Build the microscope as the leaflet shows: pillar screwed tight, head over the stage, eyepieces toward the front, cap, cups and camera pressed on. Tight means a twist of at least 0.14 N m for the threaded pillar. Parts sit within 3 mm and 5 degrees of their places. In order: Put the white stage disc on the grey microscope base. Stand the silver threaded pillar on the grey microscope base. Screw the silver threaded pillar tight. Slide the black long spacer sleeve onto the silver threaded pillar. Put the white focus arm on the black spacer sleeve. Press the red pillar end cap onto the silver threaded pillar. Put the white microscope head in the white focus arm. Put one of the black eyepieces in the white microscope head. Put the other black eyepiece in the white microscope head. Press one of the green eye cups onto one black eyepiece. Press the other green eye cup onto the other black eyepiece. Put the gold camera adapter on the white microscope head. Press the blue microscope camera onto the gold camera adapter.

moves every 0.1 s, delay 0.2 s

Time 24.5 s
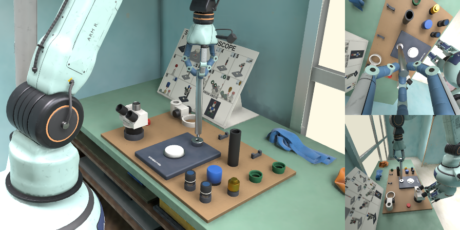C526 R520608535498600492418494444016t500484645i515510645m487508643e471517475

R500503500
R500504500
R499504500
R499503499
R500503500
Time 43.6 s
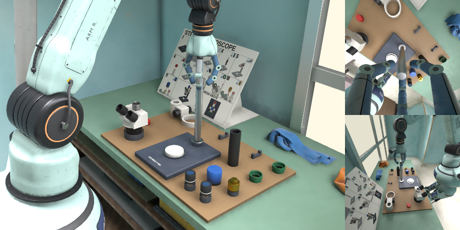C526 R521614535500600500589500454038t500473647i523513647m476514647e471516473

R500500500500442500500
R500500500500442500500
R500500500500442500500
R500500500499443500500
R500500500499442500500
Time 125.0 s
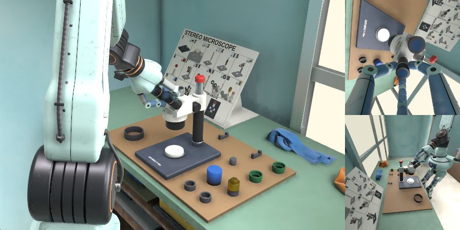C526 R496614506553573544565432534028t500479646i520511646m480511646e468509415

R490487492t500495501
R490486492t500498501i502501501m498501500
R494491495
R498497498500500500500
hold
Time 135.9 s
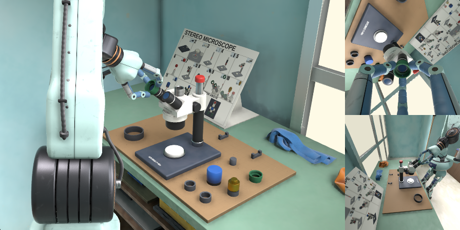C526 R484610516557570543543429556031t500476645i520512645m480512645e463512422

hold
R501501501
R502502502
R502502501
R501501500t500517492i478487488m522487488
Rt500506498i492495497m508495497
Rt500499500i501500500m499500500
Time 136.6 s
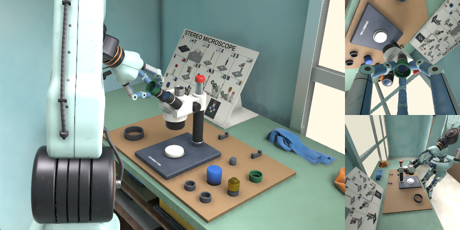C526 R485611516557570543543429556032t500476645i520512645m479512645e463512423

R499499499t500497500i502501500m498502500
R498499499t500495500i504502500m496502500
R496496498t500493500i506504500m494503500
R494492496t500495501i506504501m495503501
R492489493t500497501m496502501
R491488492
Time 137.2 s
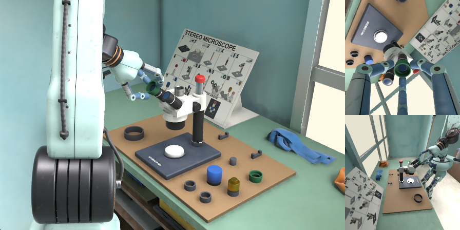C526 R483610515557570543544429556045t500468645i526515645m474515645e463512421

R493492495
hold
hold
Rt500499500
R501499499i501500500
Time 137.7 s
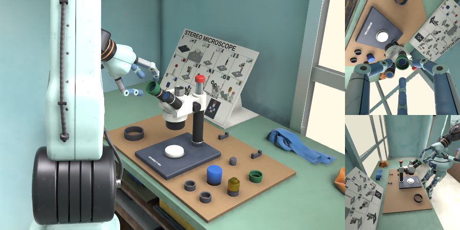C526 R480606513557570543543429556050t500467646i529517646m471516646e462510418

R507492493498500502500
R515484485497500504500
R524475478496501505500
R530471474495501507500m499501500
R535475473494501509500
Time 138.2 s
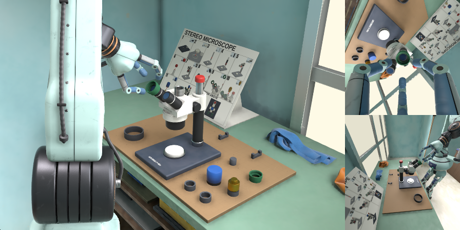C526 R485601509555573541546433558051t500466646i529517646m471516646e466506410

R539483473493501510500
R543497477492501510500
R545511483492501510500
R542524491492501509500
R537533497493501508500
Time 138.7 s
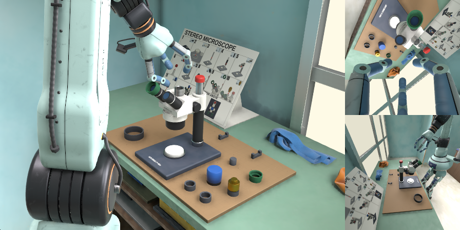C526 R505594494541586531558449564052t500466646i529517646m470517646e471503397

R534540499494501507500
R533541500495501507500
R532542500495500507500
R532541500495500506500t500499500i501501500m499500500
R532540499495501506500
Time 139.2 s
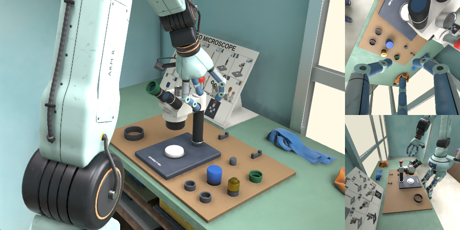C526 R524613492527594520565467568052t500466646i529517646m470517646e480510413

R532540499495501506500
R531540499495500507500
R531539499495500507500
R531540500495501506500
R531541501496501506500
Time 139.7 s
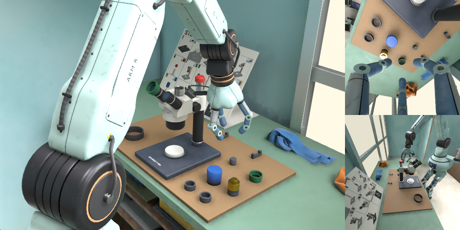C526 R541636492514598510569483570054t500465646i530518646m470517646e496523428

R531541501496501507500
R530538500496500506500
R524531500496500504500
R517521500498500503500
R509510499
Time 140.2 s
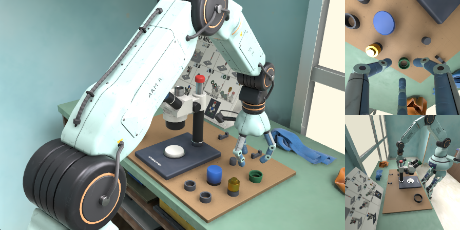C526 R558657491502600501571498570054t500465646i530518646m469517646e512543439

R503503499500500500500
hold
hold
hold
hold
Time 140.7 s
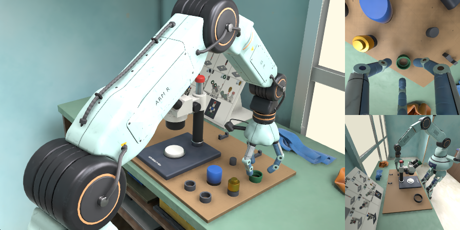C526 R561661491500600500571500570054t500465646i530518646m469517646e515546439

hold
R499505502
R498511504500501500500
R498514504
R499513502
R499510500t500506499i493496498m508496498
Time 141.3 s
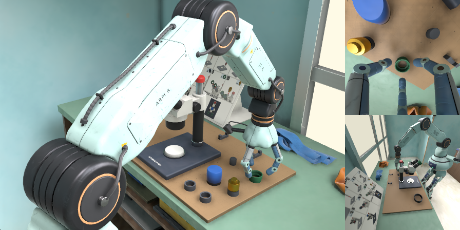C526 R560665492500600500572500570054t500465646i530518646m469517646e515549441

R499507500t500504500i497498500m504498500
Rt500511501i491495501m509495501
R500502501t500506498i492495498m508496498
Rt500503500i498499500m502499500
Rt500503499i497498499m503498499
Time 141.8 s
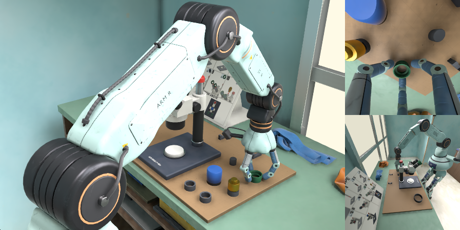C526 R560668493500600500572500570036t500474646i522513646m478513646e516551442

Rt500511497i489494496m512493496
R500499500t500519493i478488489m522487489
R500498500t500521490i475485485m526484485
R500496500
R500491500m525485485
R500486500
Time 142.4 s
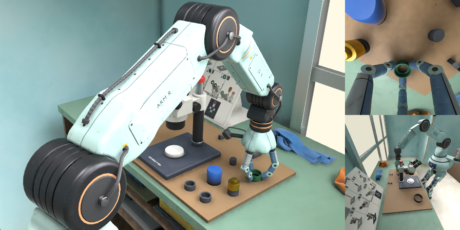C526 R560668493500600500572500570031t500476646i520512645m479512646e516551442

R500485499
R500487499
R500492500t500517493i479488489m521487489
hold
R500500500m521486488
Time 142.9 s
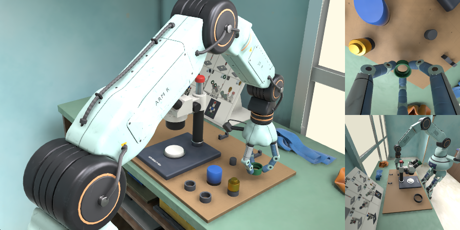C526 R560661492500600500572500570031t500476646i520512645m480512646e514547440

hold
R499499500
R492491501502501498500
R483481501504502496500
R474471500506502494500
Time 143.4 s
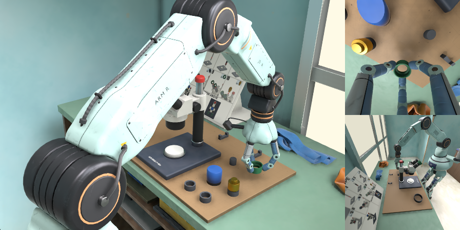C526 R560661492500600500572500569032t500476646i520512645m479512646e513545439

R468465500507503492500
R465461501508504492500
R465461502508504492500
R465462502508504492500
R464463502508504492500
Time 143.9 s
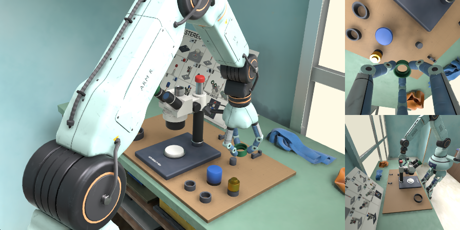C526 R544643494514598513575481564032t500476646i520512645m479512646e496524429

R464463503508504492500
R465462504508504492500i480487488m522488488
R466464503508504493500
R465465503508504492500
R463467503508504492500
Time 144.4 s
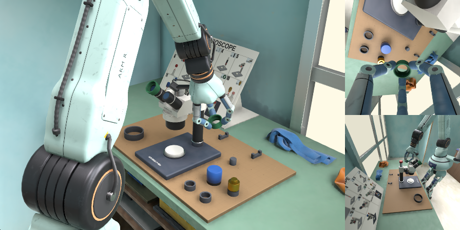C526 R525622496531591526574459554032t500476646i520512645m479512646e479510414

R460469503509504492500
R457474503509505491500
R455480503509505491500m521487488
R454492505509504492500t500520490i477486486m524486486
R458503507508504493500t500523488i474484483m527484483
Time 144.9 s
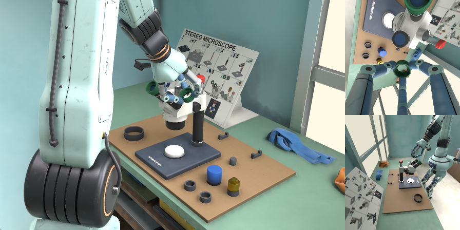C526 R504605498548580537569440540032t500476646i520511645m479512646e470505403

R476511510505503495500t500525487i471483481m529482481
R496514511502501498500t500519491i477486486m523486486
R504511507501500500500t500517493i480487489m521487489
hold
R500500499
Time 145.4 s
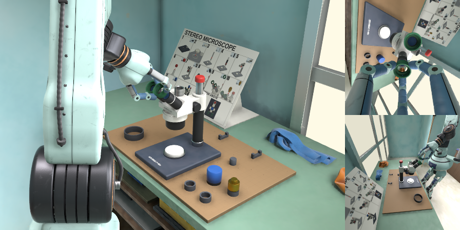C526 R491608502557571542565430530031t500476646i520512645m479512646e467507411

hold
hold
hold
hold
R502502501
R504504502500501499500
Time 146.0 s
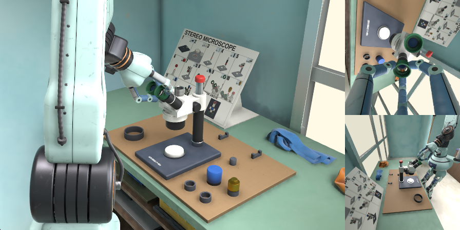C526 R491608502557571542565430530032t500476646i521511645m479512646e467507411

R505505503
R504505503
R503504503
R502504503
R501503503
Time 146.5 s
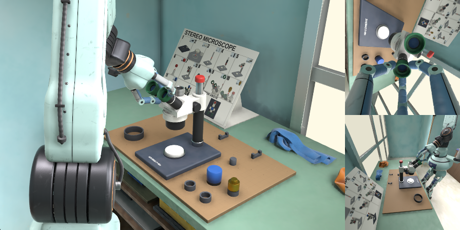C526 R494611504558570542564429530032t500476646i521511645m479512646e467508414

R501503502t500519491i478487487m522486487
Rt500521490i475485485m525484485
Rt500524488i472484482m528483482
R499500500t500524487i471483481m529482481
R498498499
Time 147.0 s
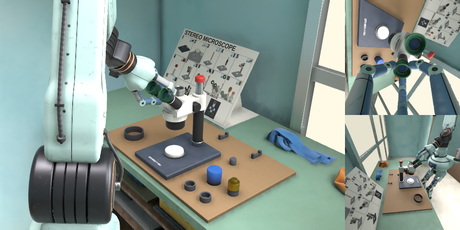C526 R494611504558570542564429530031t500476646i520512645m479512646e467508415

R498498499t500522489i474484483m526483483
Rt500520490i476484485m525484485
hold
hold
hold
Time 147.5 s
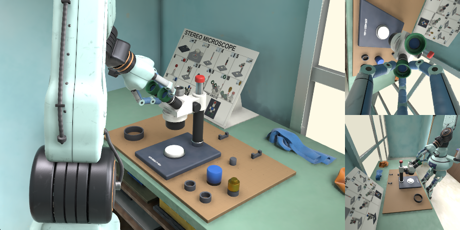C526 R493611504558570542564429530031t500476646i520511645m479512646e467508414

R501501501
R502502502t500517493i480487489m520487489
R502502502
Rt500513495i484490492m516490492
Rt500505498i494496498m506496498
R500501501t500499500i501500500m499500500
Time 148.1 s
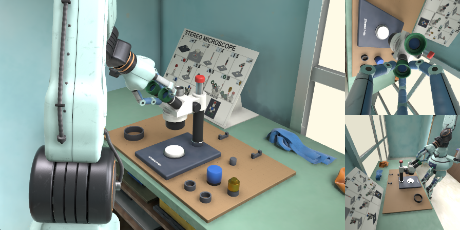C526 R494611504558570542564429530032t500476646i521512645m479512646e467508415

R500501500t500497500i503501500m498501500
R499500500t500495500i504502500m496502500
R496496498t500492500i507504500m493504500
R493492496t500494500i506504501
R491489493
R490489492
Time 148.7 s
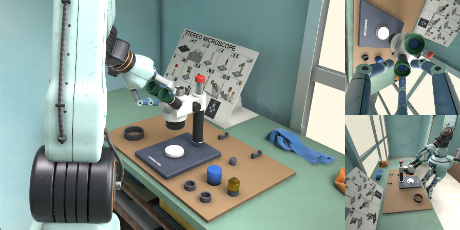C526 R492609503558570542564429530048t500467646i527516646m472516646e466508413

R493492495
R498497499499500500500
hold
R500501500
R501500498500500501500
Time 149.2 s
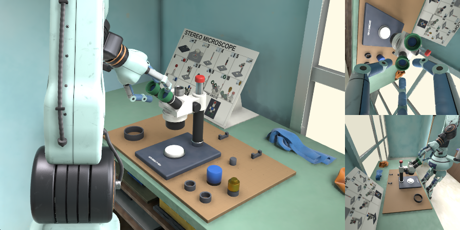C526 R489606501558570541564430530051t500466646i529517646m470517646e466506410

R505494490498500503500
R511488480496500505500
R520487470494499508500
R527492465492499511500
R533503466490500513500t500503500i495497499m505498499
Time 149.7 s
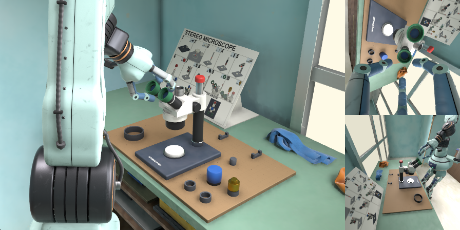C526 R494603493552577538569436534051t500466646i529517646m470517646e469504399

R536515472489500513500t500499500i500500501m500501500
R537527481490499512500t500499501m500500501
R535535489491499511500
R533539495492500510500
R531540498492500509500t500501500
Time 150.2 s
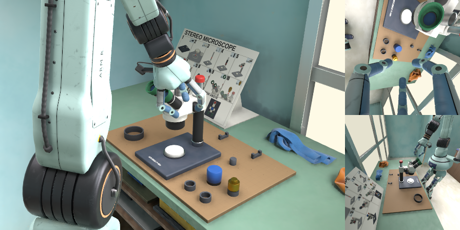C526 R512613479531592524581461544051t500466647i528516647m471517647e472503398

R531542498492499509500
R531542498493499509500
R531542498493499508500
R531541497493499508500i500500499m501500500
R531541497494499509500
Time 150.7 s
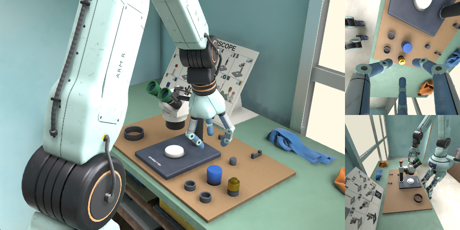C526 R529636478514598510585483549050t500467647i529517647m471517647e487514418

R529538497494500508500
R522531498495500506500
R515521499497500504500
R508510499
hold
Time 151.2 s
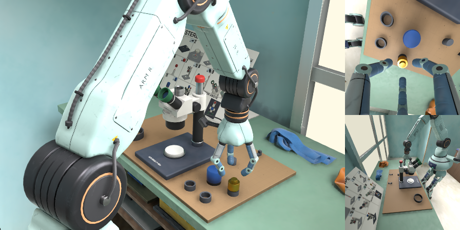C526 R542654476500600500586500550050t500467647i529516646m472517647e503528430

R499500500500500500500
R499500500
hold
hold
hold
R500507499
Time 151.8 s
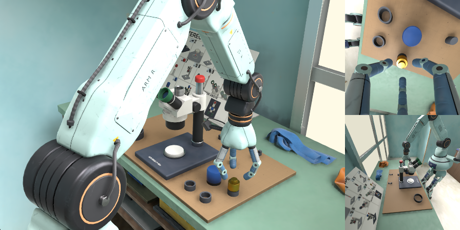C526 R542655476500600500586500550050t500467647i529516646m472517647e504529430

R499515499
R499519499
R499518499t500504500i497498501m503498500
R499513500t500505499i495497499m506496498
R499509500t500505500i497498500m504497500
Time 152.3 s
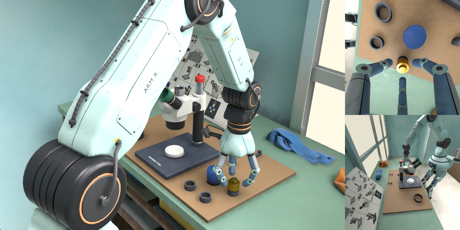C526 R542662475500600500586500550048t500468647i528516647m473516647e506533433

R500505500t500508500i493496500m506496500
R500502500t500505498i493496498m506497498
R500501500t500504500i497498500m503498500
Rt500504500i497498500m499500500
Rt500503501i502501501m498501501
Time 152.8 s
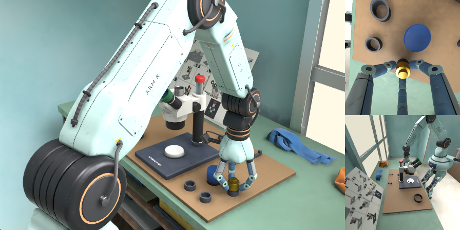C526 R542665475500600500586500550031t500477646i520512646m480512646e507534434

Rt500500499i499499500m502499500
R500498500t500504497i492496496m509495496
R500496500t500509495i486492493m515491493
R499491500t500508497i489494495m512493495
R499486501t500508497i488494494m513493494
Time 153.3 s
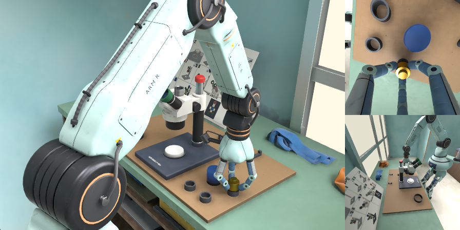C526 R542664475500600500586500550027t500480645i519510645m480511646e507534434

R499483501
R499482500t500509497i487493494m514493494
R500484500t500509496
R501488500t500511495i485492493m516492492
Rt500512495i483491492m518490491
